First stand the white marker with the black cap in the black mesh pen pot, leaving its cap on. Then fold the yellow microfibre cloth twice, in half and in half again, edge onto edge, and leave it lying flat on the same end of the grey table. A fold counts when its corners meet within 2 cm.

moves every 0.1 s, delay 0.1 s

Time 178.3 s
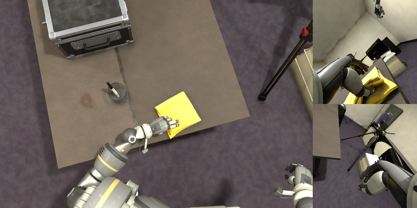C578 R615732238500600500550501587011t512528605i520551605m505551605r492534555l482533550e621687140 L517782287560577522428564473040t512487604i520435606m505435606r492466555l482467550e424762213

L498503499496500510500t500498500i500503500m500502500r500501500l500501500
L498503500496500510500t500497500i500506500m500505500r500500501
L497503500497500509500t500498500m500505500r500500501
L497502499498500506500t500497500i500506500m500505500
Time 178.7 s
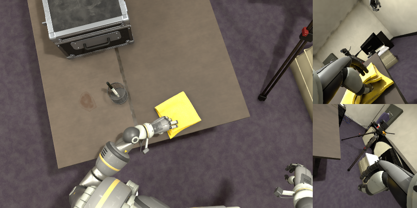C578 R615732238500600500550500587011t512528605i520551605m505551605r492534555l482533550e621687140 L516784286548586518420551470029t513481604i520440605m505439605r492466555l482467550e426763215

L498502499499500504500t500496500i500506500m500505500l500499500
L499501500i500506500m500505500
Lt500497500i500506500m500505500
Lt500496500m500505500
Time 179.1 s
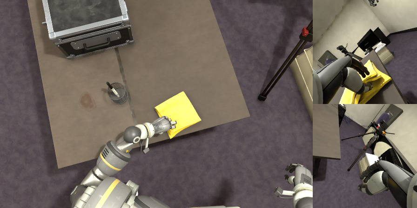C578 R615732238500600500550501587011t512528605i520551605m505551605r492534555l482533550e621687140 L514785286541590515416543468018t513477604i520448606m505446605r492466556l482467550e427763215

Li500506500m500505500
Lt500496500i500506500m500505500
Lt500496500i500507499m500505500
Lt499496500i500507498m500505500
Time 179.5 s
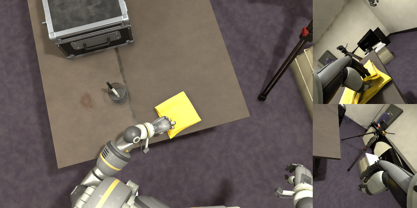C578 R615732238500600500550501587011t512528605i520551605m505551605r492534555l482533550e621687140 L514785286541590515416543468008t513474604i520454606m505452605r492466556l482467550e427763215

Lt499495500i500506498m500506500
Lt500494500m500506500
Lt500493499m500507499
Lt501490497i498503499m499505497r500500499l500500499
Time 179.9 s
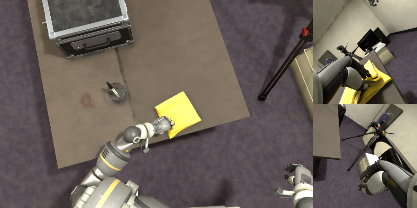C578 R615732238500600500550501587011t512528605i520551605m505551605r492534555l482533550e621687140 L514785286541590515416543468003t513473605i521459605m506456607r492466556l482467550e427763215

Lt501482494i497507497m498509494r500500497l500500498
Lt502476491i496510496m498511493l501500498
Ll501500498
Lr500500498l501499498
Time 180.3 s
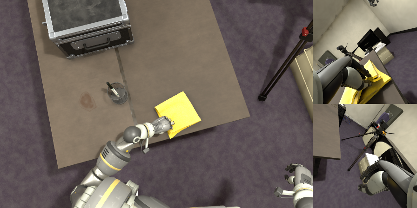C578 R615732238500600500550501587011t512528605i520551605m505551605r492534555l482533550e621687140 L514785286541590515416543468001t513472605i521459605m504458606r492466554l482467549e427763215

Lr500500498
Lm498511494r500500498l500500498
L500500499r500500498l500500498
L501500496r500500498
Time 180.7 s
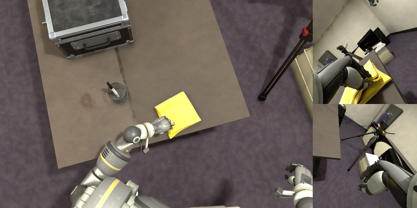C578 R615732238500600500550501587011t512528605i520551605m505551605r492534555l482533550e621687140 L514785286541590515416543468000t513472605i521459605m505458606r492466551l482466546e427763215

L502501494m499511494r500500498l500500498
L502501493r500500498
L501501493r500499498l500499498
L501501494i496510496
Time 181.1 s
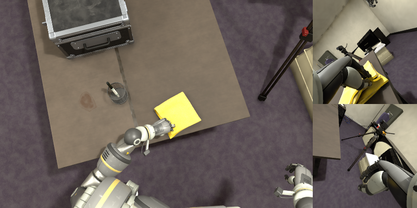C578 R615732238500600500550501587011t512528605i520551605m505551605r492534555l482533550e621687140 L515785284541590515416543468000t514472605i521459605m507458606r492466549l482466544e427763213

L501500495
L501500497m497511494r499499499e498499500
Lt501476491
hold
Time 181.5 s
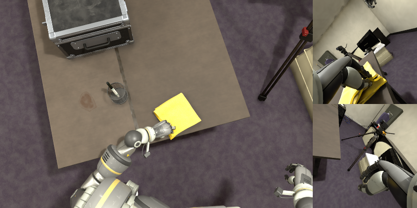C578 R615732238500600500550500587011t512528605i520551605m505551605r492534555l482533550e621687140 L515785282541590515416543468000t514472605i522460605m506458606r492465547l482465543e427763211

Lr500499500
L500501501
L499502501500500499500
L498504500500500498500
L498505500501500498500m499511494
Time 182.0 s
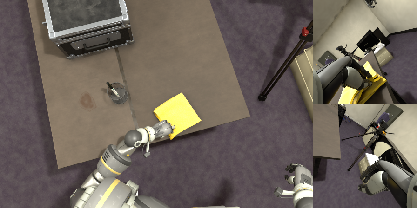C578 R615732238500600500550501587011t512528605i520551605m505551605r492534555l482533550e621687140 L515786282541590515416544468000t513472606i522460605m505459606r492464547l482465543e426763212

L499504500501500498500
L499504500501500498500
L499503500501500498500t501478492i496507497m500509495
L500501500501500497500t500486495i498502499m501502497r500501502l501501502
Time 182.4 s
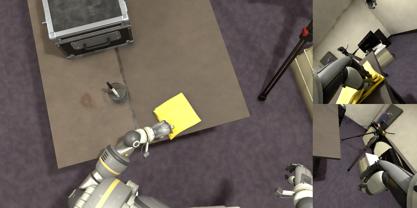C578 R615732238500600500550501587011t512528605i520551605m505551605r492534555l482533550e621687140 L515788282544588516417547469000t513472606i522460605m504460606r492464547l482465543e425762211

L502499500501500497500t500492498i498498500m501497499r500502506l500501503
L502498501501500497500t499499499i499491501m501492499r500501505l500501504
L502497501501500496500t499494499i500492501m500496500l500501503
L500497501501500496500t500497499i499491499m500494500r500500502
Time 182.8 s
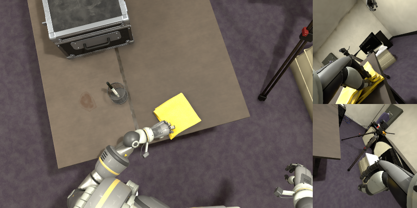C578 R615732238500600500550501587011t512528605i520551605m505551605r492534555l482533550e621687140 L515787282547586518419551470002t513472605i520458605m505456605r492466552l482466546e424762211

L498498499501500497500t500496499m500498500l500500501
L495498497501500498500t500501499i499490496m500494500r500500502l500500501
L493498495t500499499i500494499m500499500r500500502l501501502
L491499495501500499500t500504500i501497501m500497500
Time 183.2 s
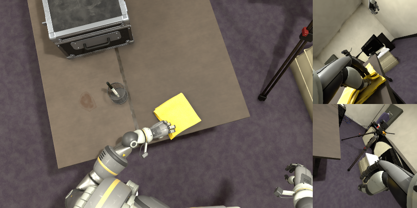C578 R615732238500600500550501587011t512528605i520551605m505551605r492534555l482533550e621687140 L515786282551584519422555470007t512469604i519449604m505450605r492466554l482467548e422761211

L491498496t500505500m500498500l500500502
L491497496500500499500t500509501i500497501m500494500
L492495496t500510500i500494500m500492500
L492493495t500509500i500493500m500492500e490494497
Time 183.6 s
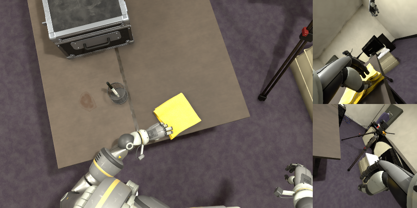C578 R615732238500600500550501587011t512528605i520551605m505551605r492534555l482533550e621687140 L511785280552583520422556471016t512474604i520445605m505446605r492466555l482467550e418759209

L494493496e491495498
hold
L499499500
hold
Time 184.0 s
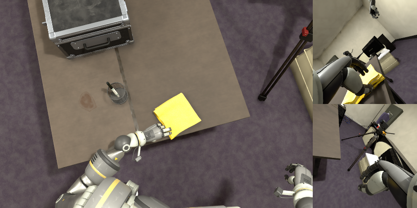C578 R615732238500600500550501587011t512528605i520551605m505551605r492534555l482533550e621687140 L508783279553583520423556471031t512482604i520439605m505439605r492466555l482467550e415757208

hold
L503495505498498504500t500503500i500497500m500497500
L505489511496497509500t500502500i500499500m500499500
L507485516495495514500t500505500i500496500m500496500
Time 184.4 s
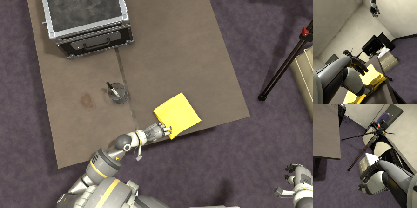C578 R615732238500600500550500587011t512528605i520551605m505551605r492534555l482533550e621687140 L509781280549585519421553468034t512484604i520437605m505437605r492466555l482467550e416757208

L507485520494494516500t500501500i500499500m500499500
L509490526492493516500t501504500i500496500m500496500e545519525
L511498530491493516500t501501500i500499500m500499500e548516532
L513502532491494516500t500504500i500496500m500496500
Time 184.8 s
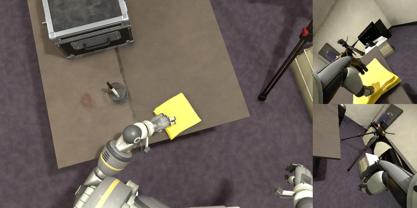C578 R615732238500600500550500587011t512528605i520551605m505551605r492534555l482533550e621687140 L512777289528595513415530457040t512487604i520434605m505434605r492466555l482467550e430765216

L512503533492494516500t500501500i500499500m500499500
L511504531492494515500t500504500i500496500m500496500
L510507525493495513500t500507500i500493500m500493500
L506514516496497508500t500509500i500491500m500491500
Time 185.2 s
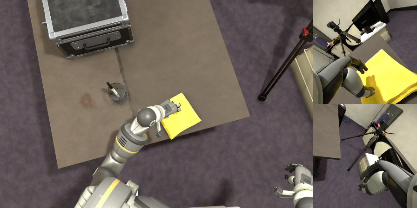C578 R615732238500600500550500587011t512528605i520551605m505551605r492534555l482533550e621687140 L515779301507600503415508448045t513489604i520432605m505432605r492466555l482467550e446767233

L502520507i500494500m500494500
L500519501
L500514500
L500510500
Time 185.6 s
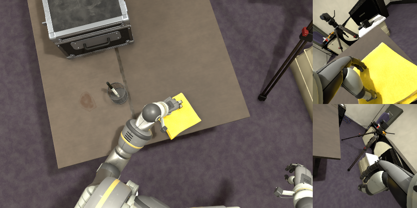C578 R615732238500600500550501587011t512528605i520551605m505551605r492534555l482533550e621687140 L517786305500600500416500446061t513498604i520424605m505424605r492466555l482467550e450766237

L500508500
L499505502
L498503504
L497501506
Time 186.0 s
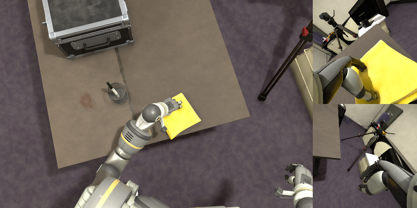C578 R615732238500600500550500587011t512528605i520551605m505551605r492534555l482533550e621687140 L517789306500600500416500446061t513498604i520424605m506424605r492466555l482467550e450767236

L497501506
Lm499499500
L499501502i499499500
hold
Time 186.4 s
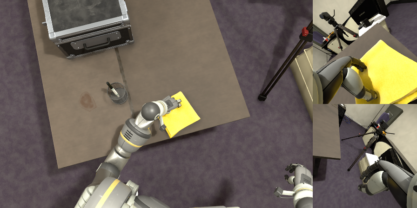C578 R615732238500600500550500587011t512528605i520551605m505551605r492534555l482533550e621687140 L516789307500600500416500446061t513498604i520424605m506424605r492466555l482467550e450766237

Lm500499500
L499501501
L498501504
L496501508t499501501i500499500m500499500
L495501511
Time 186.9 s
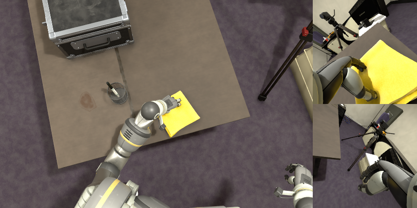C578 R615732238500600500550500587011t512528605i520551605m505551605r492534555l482533550e621687140 L515789308500600500416500446061t513498604i520423605m505424605r492466555l482467550e450766237

L495502510t498501500
L497502506t499501500m499500500
L499501503t500494500i500503500m500504500r500500499l501500499
Lt500487500i500507501m500507500r500500497l501500498
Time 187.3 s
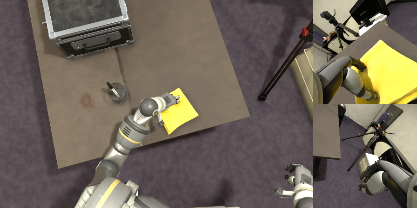C578 R615732238500600500550500587011t512528605i520551605m505551605r492534555l482533550e621687140 L514789311500600500416500446061t513498605i520423605m505424605r492466555l482467550e449766240

Lt500483499i500508500m500509499
Lt500488499i500507500l501500498
Li500506499m500506499r500500498l501500498
Lt500498499i500506499m500506500r500500498
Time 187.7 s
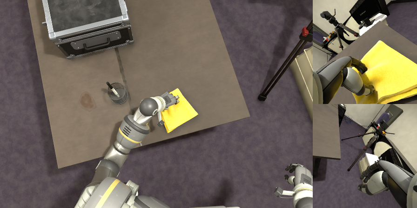C578 R615732238500600500550500587011t512528605i520551605m505551605r492534555l482533550e621687140 L514789312500600500416500446041t513485605i520430606m505431604r492466553l483467548e449766240

L500494499t500500499r500500498l500500498
L500483499t500501500i500504500r500499498e498498507
L501475498r500499499l500499499
L501474495r500499500l500499500
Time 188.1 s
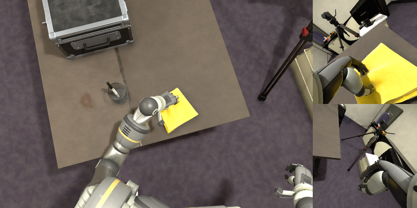C578 R615732238500600500550501587011t512528605i520551605m505551605r492534555l482533550e621687140 L514784311500600500416500446035t513484604i520436605m505437604r492466550l483467546e449765241

L502481484503499496500t500502500i500499500m500499501r500500501
L503490471507497491500t500501500i500499500r500500502l500500501
L504497459510495487500t500504500i500496500m500495501l501502503
L505498455511494486500t500501500i500499500m500499500
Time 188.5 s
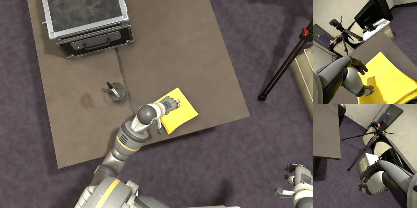C578 R615732238500600500550501587011t512528605i520551605m505551605r492534555l482533550e621687140 L515777303509599507418511444037t513486604i520436605m505436605r492465551l482466546e448767235

L505498454511494485500t500504500i500496500m500496500r500500502l500501502e488500429
L506498454511495485500t500501500i500499500m500499500
L506499454511495485500e499486420
L506499454511494486500t500499500m500501500r500501502l500499501e504478419
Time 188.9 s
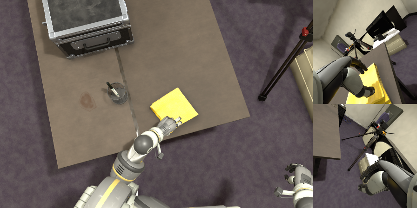C578 R615732238500600499550501587011t512528605i520551605m505551605r492534555l482533550e621687140 L518776284529593524428537441043t513489604i520432605m505433605r492465554l482468549e443767206

L504499461510494488500t500497500i500501500e499476436
L502499471508496491500t500492499i500503500m500503499r500501500l500499500e494480459
L501500484504498495500t500499500i500502500m500501500r500500501l500500501
hold
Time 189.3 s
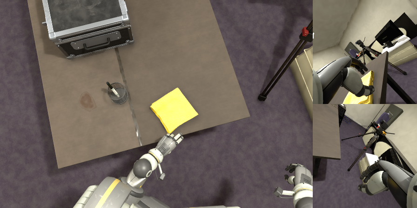C578 R615732238500600499550501587011t512528605i520551605m505551605r492534555l482533550e621687140 L520776269540583538440555443037t513484604i520434605m505435605r492466555l482467550e443758178

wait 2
Lt500501500
hold
Rt500498500i500502500m500502500 Lt500503500i500497500m500498500
Rt500495500i500505500m500506500 Lt500506500i500494500m500494500
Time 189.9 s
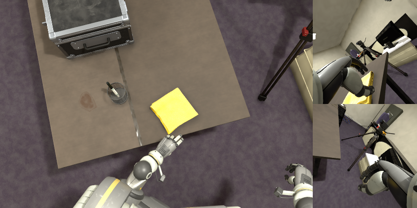C578 R615732238500600500550500587011t512528605i520551605m505551605r492534555l482533550e621687140 L520775269540583538440556443040t512487604i520435605m505434605r492466556l482467551e443757177

Rt500491500i500508500m500509500 Lt500509500i500491500m500491500
Rt500489500i500510500m500511500 Lt500511500i500489500m500489500
Rt500488500i500511500m500511500 Lt500512500i500489500m500489500
Rt500488500i500512500m500511500 Lt500512500i500492501m500489500
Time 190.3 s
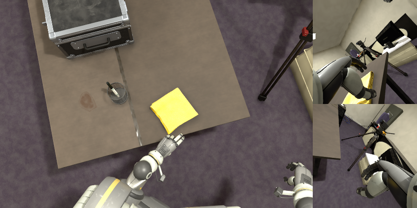C578 R615732238500600500550501587030t512518605i520560605m505561605r492534555l482533550e621687140 L520776269540583538440556443060t512497604i520424605m505424605r492466556l482467551e443757177

Rt500488500i500512500m500511500 Lt500511500i500490500m500490500
Rt500488500i500512500m500511500 Lm500493500
Rt501489500i500511500m500511500
Rt501489500i500511500m500511500
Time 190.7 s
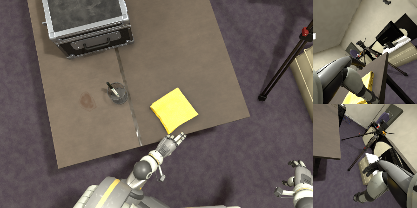C578 R615732238500600500550501587059t512504605i520575606m505575605r492534555l482533550e621687140 L520776269540583538440556443081t512509604i520414605m505413606r492466556l482467551e443757177

Rt500489499i500511499m500511500
Rm500508500
Rt500496499
hold
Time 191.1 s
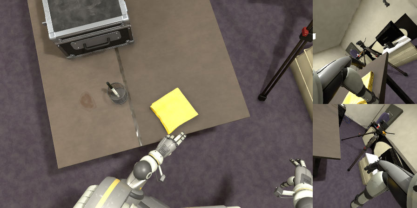C578 R615732238500600500550500587081t512492604i520588605m505587605r492534555l482533550e621687140 L520776269540583538440556443081t512509604i520414605m505412606r492466556l482467551e443757177

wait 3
R500496500e499496499 L501496500501500499500e499498501
R500487500501500499500e498493498 L501488501e500494501
R499478499e496488497 L501480501502500499500e501490501
R499473498501500499500e496485497 L500474500e503487499
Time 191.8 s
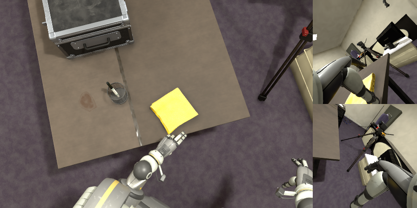C578 R615728238501600501550499587081t513491604i520588605m505588605r492534555l482533550e621686140 L521772269541582539441557443081t512509604i520414605m505412606r492466556l482467551e442756177

R500471499e495485498 L500472500e506486498
R500473500501500500500e495486499 L500473500500500500500e505485498
R500477500e495486499 L500477500e503485499
R500479500e494486500 L500480500e502485499
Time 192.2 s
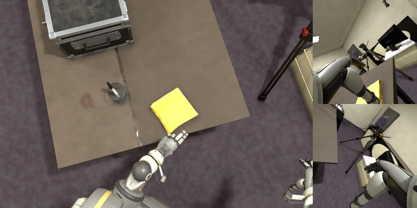C578 R615717238501600502550498587081t513491604i520588605m505588605r492534555l482533550e619680139 L521761269542581541441558444081t512509604i520414605m505412606r492466556l482467551e444750176

R500480500e494486500 L500480500e502484499
R500481500e493485500 L500480499e501483499
R500481500e493485501 L499480499e501483499
R500482500499500500500e493487501 L499482499e501483499
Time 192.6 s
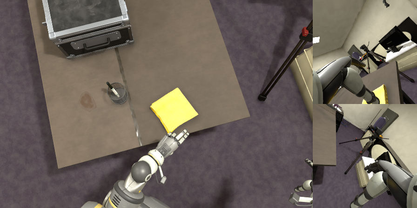C578 R615708238501600502550497587081t513491604i520588605m505588605r492534555l482533550e616673138 L521752269542581541441558444081t512509604i520414605m505412606r492466556l482467551e445744176

R500484500e492489502 L500484499499500501500e501483500
R501489501499500501500e491490502 L500488499e499483501
R501497501498500501500e492494503 L499495499498500501500e497486501
R501503501e496500503 L499502500e498493501
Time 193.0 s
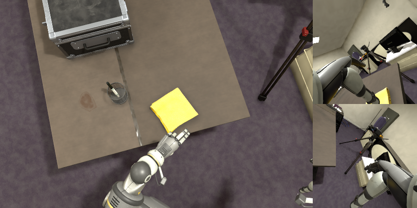C578 R615701238500600501550499587081t513491604i520588605m505588605r492534555l482533550e613668139 L521745269541582540441557444081t512509604i520414605m505412606r492466556l482467551e445736176

hold
hold
hold
R499497499
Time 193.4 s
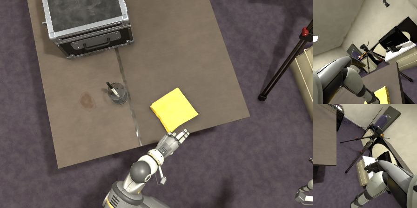C578 R615702238500600499550501587081t513491604i520588605m505588605r492534555l482533550e612668140 L521746269541583538440556443081t512509604i520414605m505412606r492466556l482467551e444735176

hold
hold
hold
hold
